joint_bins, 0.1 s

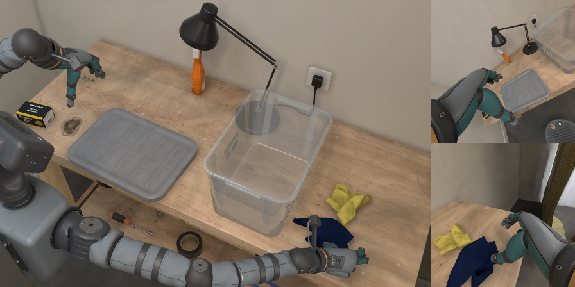R joints 68 84 -83 42 105 -20 47, 436 -732 969, 68 4 -73, 16 -98 8, 75, tips 15 2 125, 24 92 126, 7 92 125, -10 40 66, -22 39 60. L joints 151 5 -75 62 104 -115 64, 323 -27 1366, 0 0 -100, -100 0 0, 96, tips 15 12 123, 21 -106 124, 4 -106 125, -13 -107 122, -28 -104 102. Torso joints 721. Camera -284 -702 2134, 58 30 -75, 46 -89 0

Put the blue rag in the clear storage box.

127 125 124 131 118 133 143 200 128 128 128 128 128 128 128 128 128 128 128 128 128 128 128 128 128 128 128 128 128 128 255 128 128 128 128 128 128 128 128 128 128 128 128 128 128 128 128
